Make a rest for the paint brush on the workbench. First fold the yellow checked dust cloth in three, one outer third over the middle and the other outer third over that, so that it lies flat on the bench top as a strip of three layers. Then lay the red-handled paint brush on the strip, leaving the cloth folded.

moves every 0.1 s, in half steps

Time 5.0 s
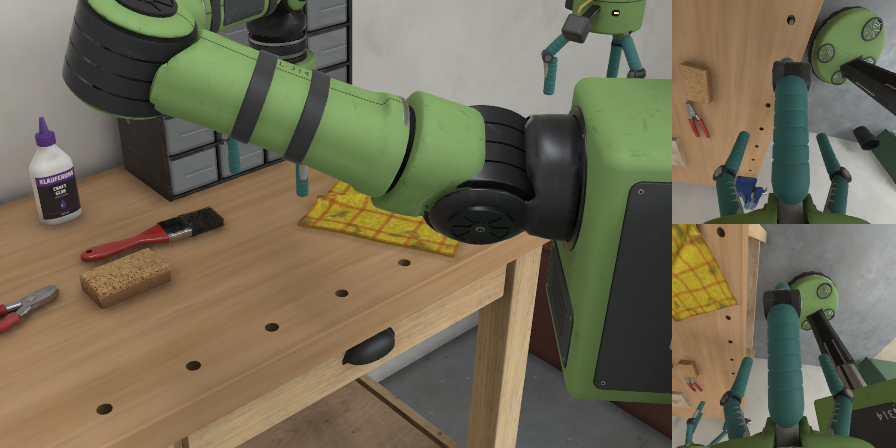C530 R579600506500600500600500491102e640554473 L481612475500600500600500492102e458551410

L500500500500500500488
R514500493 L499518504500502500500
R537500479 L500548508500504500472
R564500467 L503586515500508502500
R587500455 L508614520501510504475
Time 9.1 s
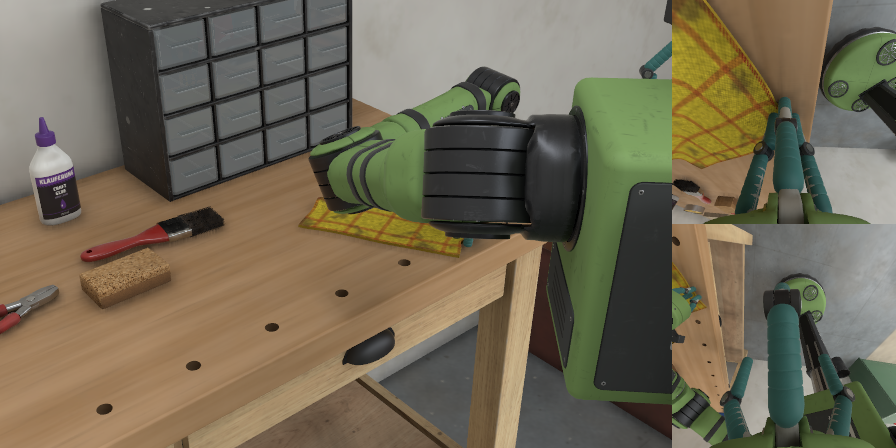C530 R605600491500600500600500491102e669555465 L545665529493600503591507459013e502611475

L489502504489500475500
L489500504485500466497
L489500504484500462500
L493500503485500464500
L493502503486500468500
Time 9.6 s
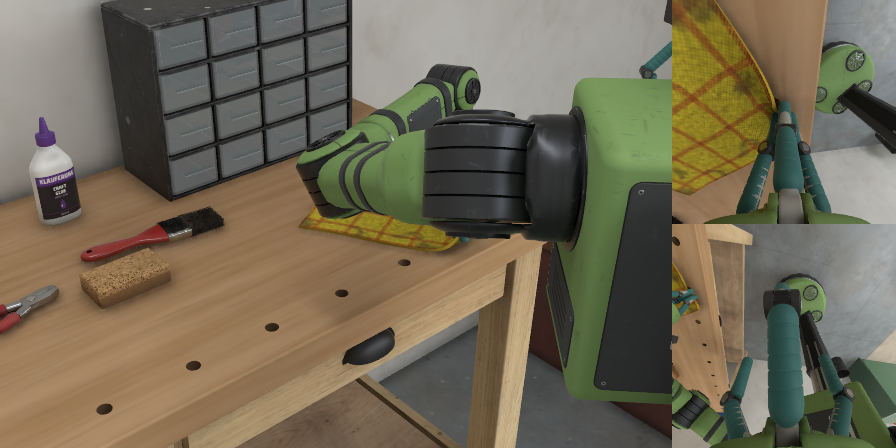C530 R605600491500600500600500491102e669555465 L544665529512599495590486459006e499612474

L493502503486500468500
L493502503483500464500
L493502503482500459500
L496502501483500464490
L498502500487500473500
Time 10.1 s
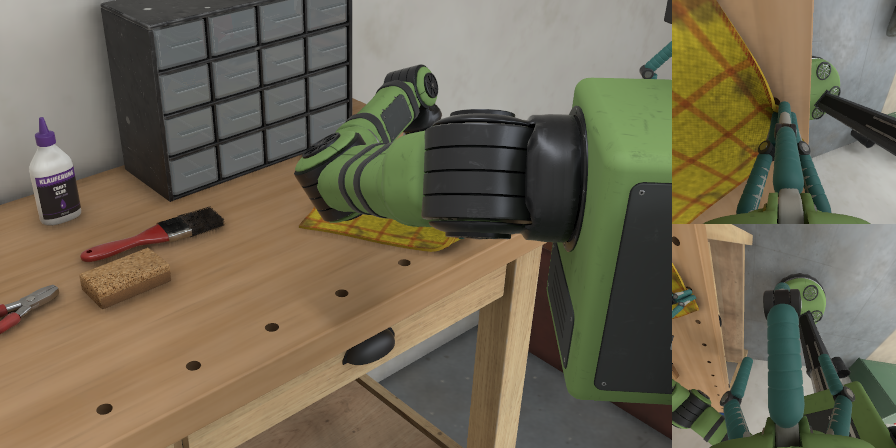C530 R605600491500600500600500491102e669555465 L543664530537591484583459462005e498612473

L504500493
L512498484
L518496475
L520494472
L520496474
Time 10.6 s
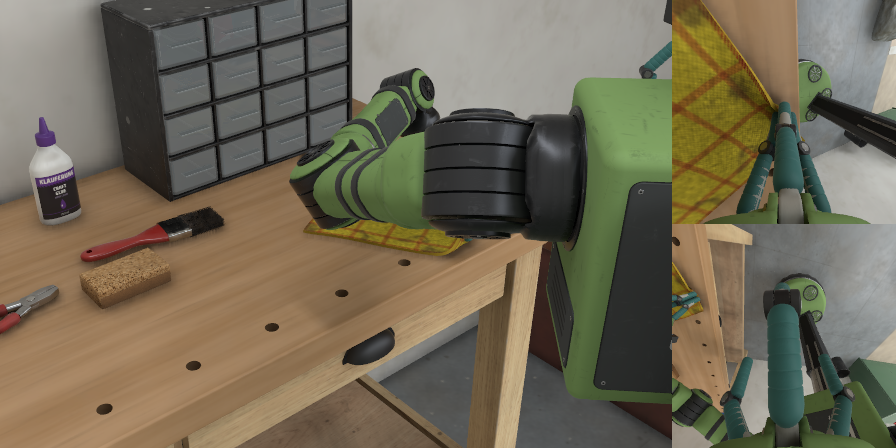C530 R605600491500600500600500491102e669555465 L545663526541589482581455463005e497614472

L516496481
L511496488
hold
hold
hold
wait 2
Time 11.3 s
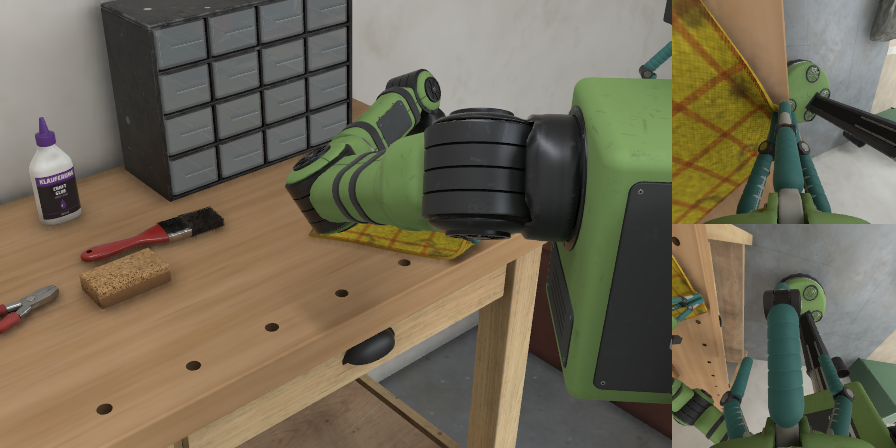C530 R605600491500600500600500491102e669555465 L547663524541589481581455463005e496615471

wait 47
L491498506498492498500
L481494512499484496500
L466486524496482491500
L456478532495488487500
L449476540495496485500
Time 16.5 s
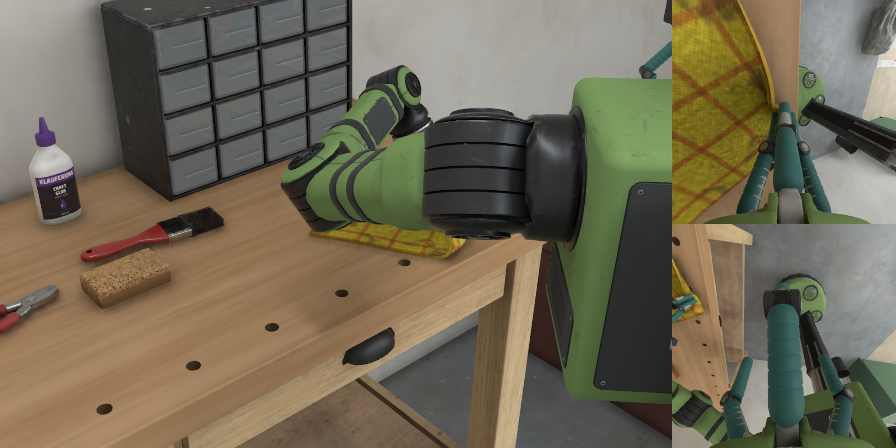C530 R605600491500600500600500491102e669555465 L542660528547587483582450471005e495614470

L447480540497500487500
L461488531498500491500
hold
hold
hold
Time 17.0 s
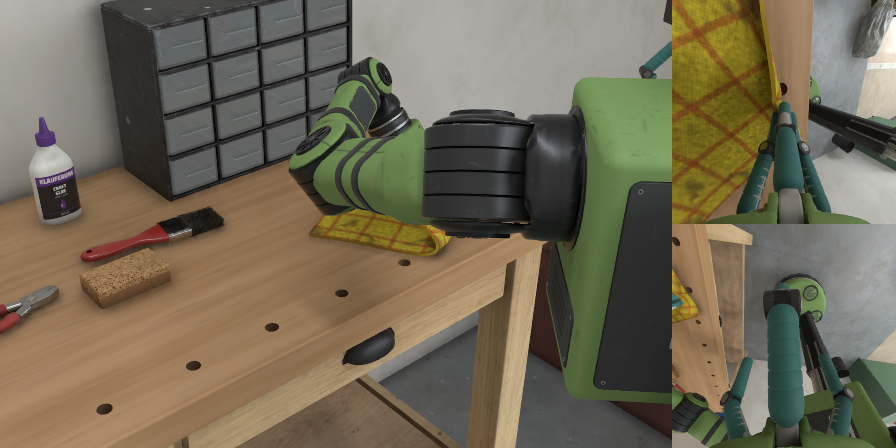C530 R605600491500600500600500491102e669555465 L536659532551584482579445472005e497610474

hold
hold
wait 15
L468494518503500497500
L435490535505500495500
L411486543511500496500
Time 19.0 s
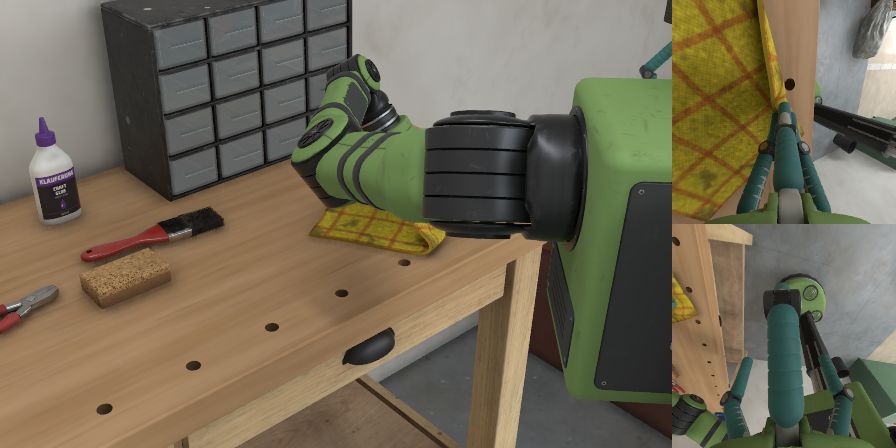C530 R605600491500600500600500491102e669555465 L531658536553583483578444471005e498608475

L407488533514500501500
L407496507
L410506483503500503500
L434520476500500502500
L463530482502500500500
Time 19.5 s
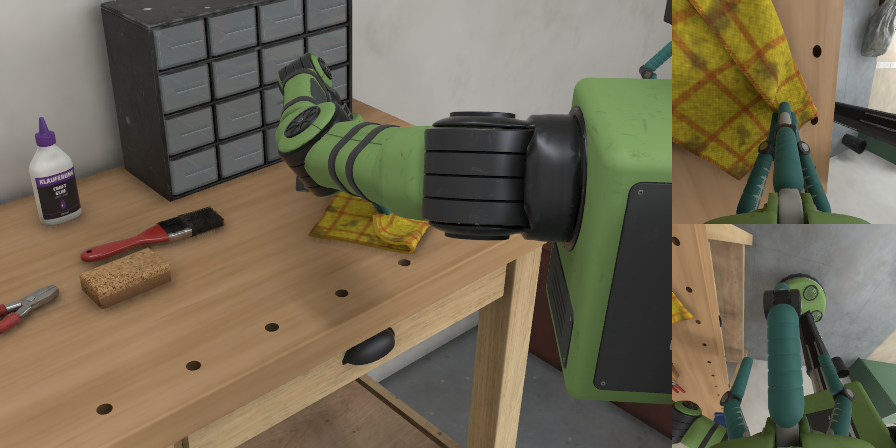C530 R605600491500600500600500491102e669555465 L514658536552584487578447468005e494604475

L487528493
hold
L500506500
hold
hold
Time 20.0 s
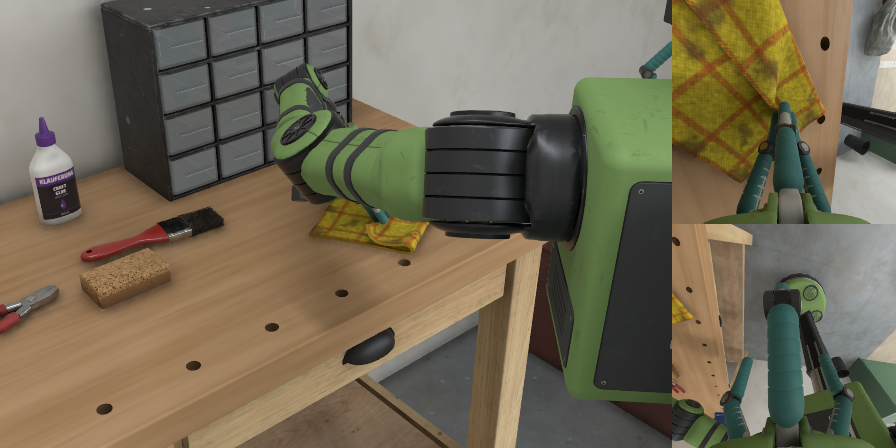C530 R605600491500600500600500491102e669555465 L513661535552585488579447468005e493606473

hold
hold
hold
hold
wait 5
L502496500498500500515
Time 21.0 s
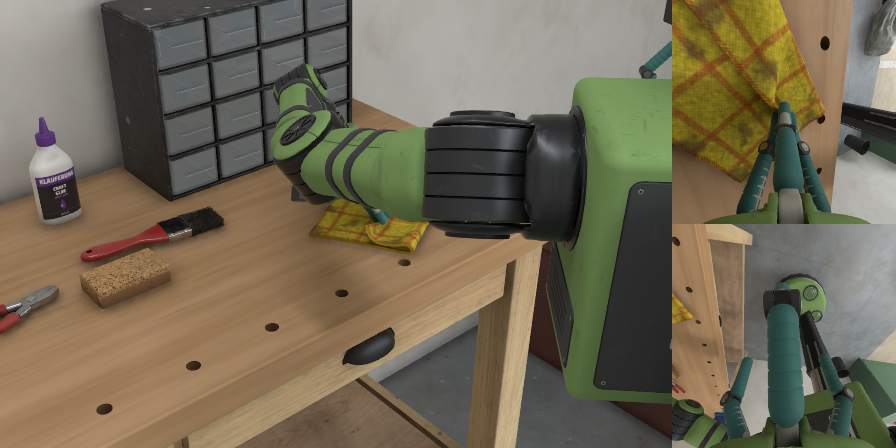C530 R605600491500600500600500491102e669555465 L513661535552585488579447468005e493606473

L500490500498500500527
L496482501
L487476503500500502500
L476466509498500512500
L467460513498502520500
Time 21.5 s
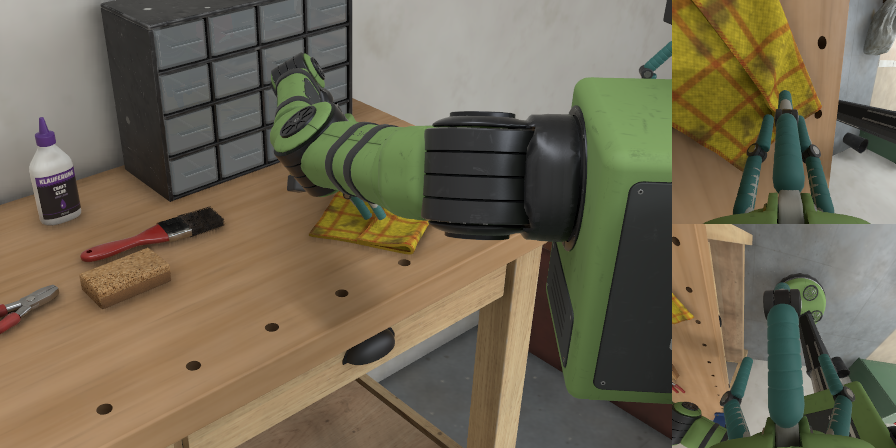C530 R605600491500600500600500491102e669555465 L512658536551585487579448468032e493604474

L467466513501512523500
L468478514508524520500
L471490512513536515500
L469496512517544514500
L469502512520546512500
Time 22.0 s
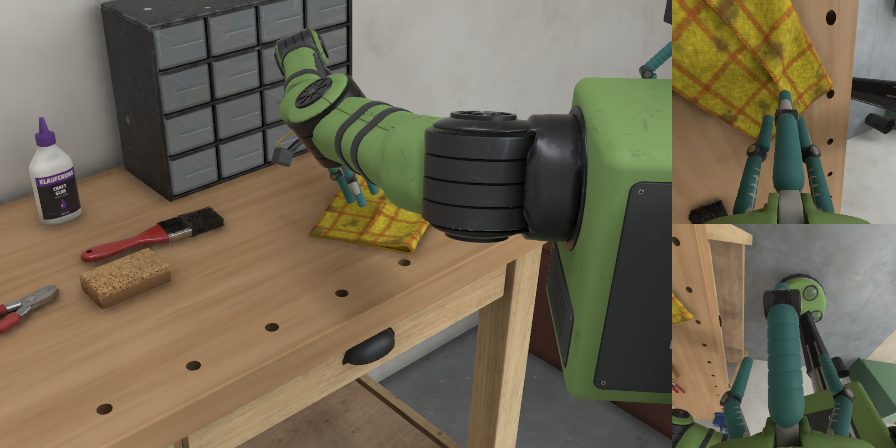C530 R605600491500600500600500491102e669555465 L505653539536592485577461450032e497597478

L469504512519546514500
L468506514519546514500
L468506514517546514500
L468506514518546512500
L468506514518546512500
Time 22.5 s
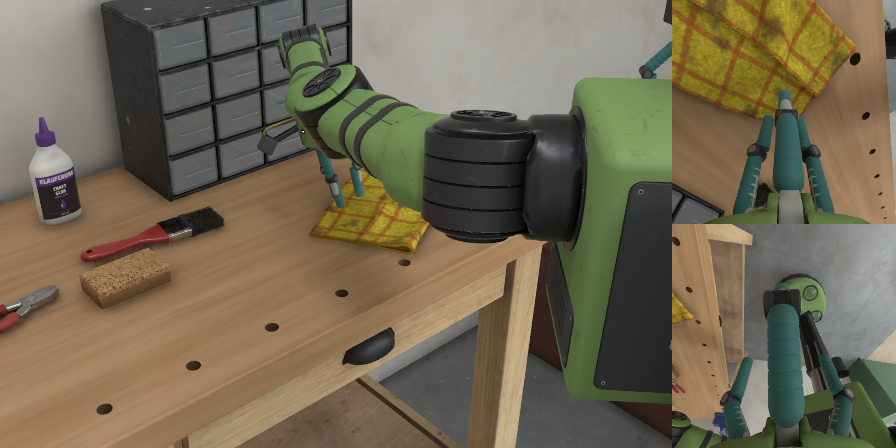C530 R605600491500600500600500491102e669555465 L499654541524596488560475424032e499595480

L468506514520546512500
L466506515519546514500
L467506513519546514500
L466506515519546514500e474502488
L468506514518546512500
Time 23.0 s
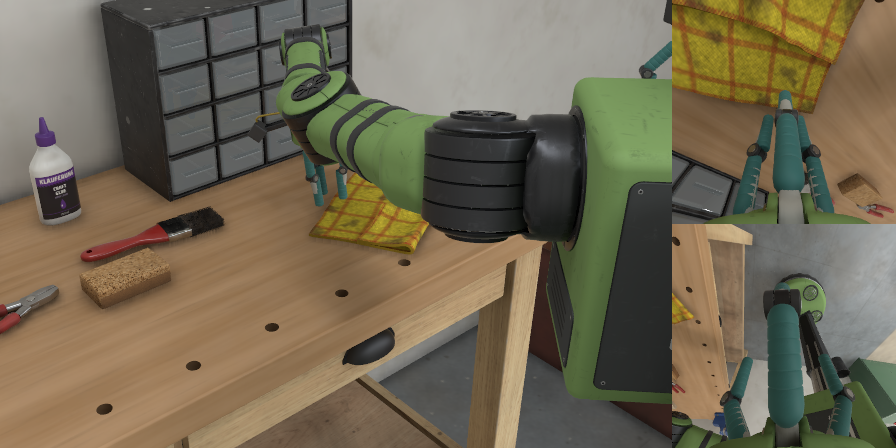C530 R605600491500600500600500491102e669555465 L492655544512599495534491406032e495596478

L470506514518544512500
L479504510512532509500
hold
hold
hold
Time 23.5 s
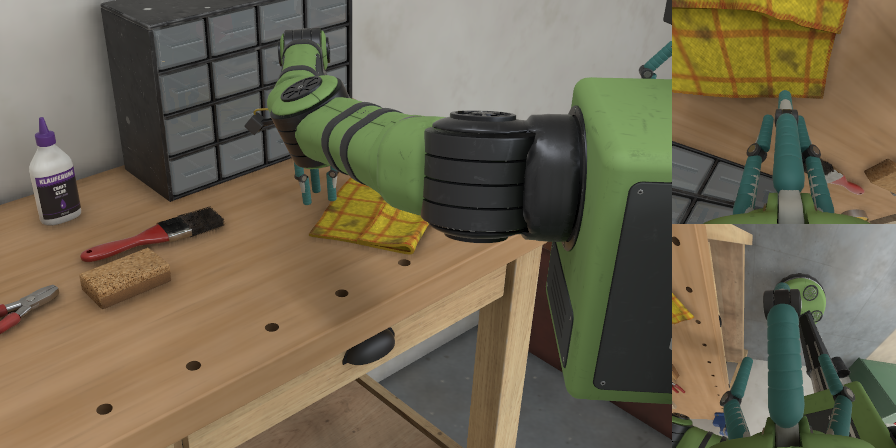C530 R605600491500600500600500491102e669555465 L489656546507600500518499402032e492596476

L500500500
hold
L516500499499500496503
L547498498496502491500
L586498498493502486509
L621496497490502481500
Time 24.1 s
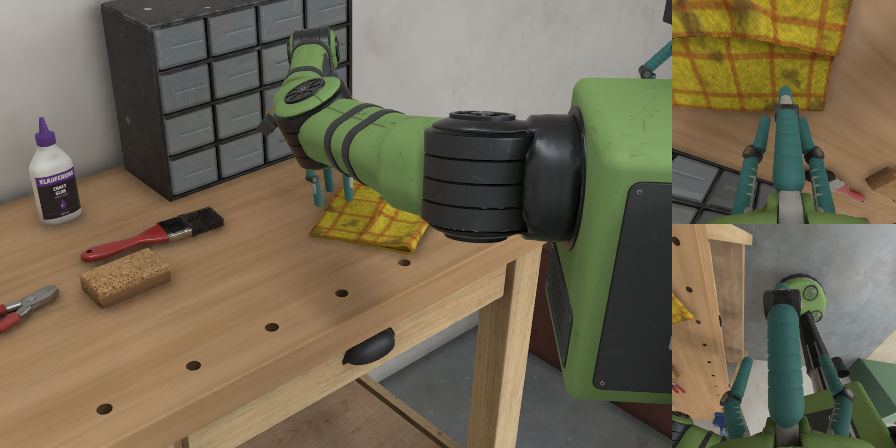C530 R605600491500600500600500491102e669555465 L497656545511599498517496402041e493597476

L640500497488502479504
L644506496488502477500
L617520496490502479500
L576538498
L537542498497500493506
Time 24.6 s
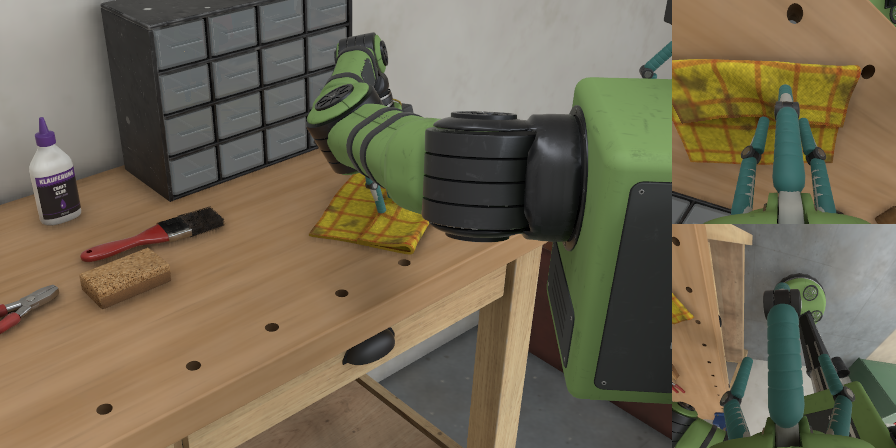C530 R605600491500600500600500491102e669555465 L520659545524597491515487402048e502600480

L515532499
L507516497500500500507
L505506497
L505502497500500500506
L504502499
